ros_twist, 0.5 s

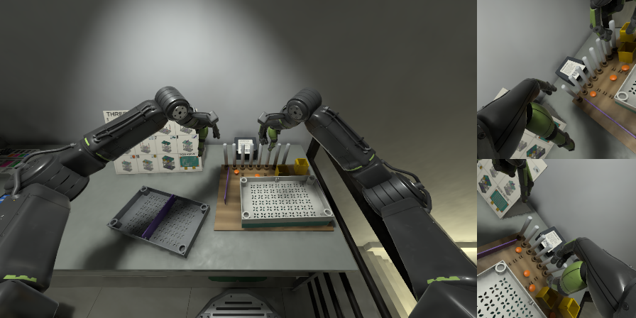R 580 -110 226, 0 0 -100, 92 39 0, 24, tips 15 27 124, 23 66 125, 6 66 125, -10 40 66, -21 40 59. L 583 108 227, -1 0 -100, -92 39 1, 96, tips 15 12 123, 23 -106 124, 6 -106 125, -10 -40 66, -21 -39 60. Base. Head 0 43. Camera 108 -3 595, 73 0 -68, 0 -100 0

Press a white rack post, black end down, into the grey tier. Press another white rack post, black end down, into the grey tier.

right_twist: {linear: {x: 0.118, y: 0.015, z: -0.030}, angular: {x: 0.00, y: 0.00, z: -0.01}}
right_gripper: {position: 0.035}
right_thumb: {thumb_x: 0.001, thumb_y: -0.009, thumb_z: 0.000}
right_index: {index_x: 0.000, index_y: 0.012, index_z: 0.000}
right_middle: {middle_x: 0.000, middle_y: 0.012, middle_z: 0.000}
right_ring: {ring_x: 0.000, ring_y: 0.000, ring_z: 0.000}
right_little: {little_x: 0.000, little_y: 0.000, little_z: 0.000}
left_twist: {linear: {x: 0.112, y: -0.069, z: -0.032}, angular: {x: -0.08, y: -0.19, z: -0.02}}
left_gripper: {position: 0.069}
left_thumb: {thumb_x: 0.000, thumb_y: -0.038, thumb_z: 0.003}
left_index: {index_x: 0.003, index_y: 0.040, index_z: 0.003}
left_middle: {middle_x: 0.001, middle_y: 0.038, middle_z: 0.000}
left_ring: {ring_x: 0.000, ring_y: 0.000, ring_z: 0.000}
left_little: {little_x: 0.000, little_y: 0.000, little_z: 0.000}
cmd_vel: {linear: {x: 0.000, y: 0.000}, angular: {z: 0.000}}
head: {pan: 0.00, tilt: 0.00}
